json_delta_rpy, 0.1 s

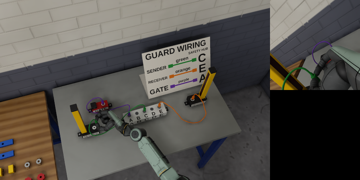R 815 -246 76, 78 53 -32, 56 -83 0, 2, tips 23 40 129, 24 69 130, 8 54 76, -13 51 67. Base. Camera 343 186 1376, 24 -47 -85, -89 -45 -1

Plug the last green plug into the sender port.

{"arm": {"position": {"x": 2.5, "y": 4.2, "z": -1.8}, "grip": 0.00}}
